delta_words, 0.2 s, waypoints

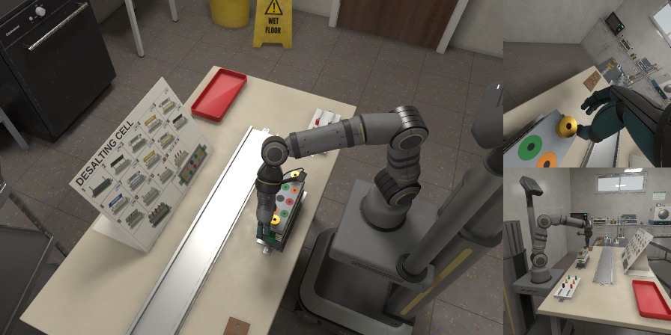R 35 917 485, 0 100 0, -29 0 -96, 27, tips 9 23 103, 20 62 105, 6 62 105. Base. Camera 1033, 0 80 60, 100 0 0

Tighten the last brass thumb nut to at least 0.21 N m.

R right 4 down 1 away 17 ccw 4 open 8t500492501i500500500 B500500500
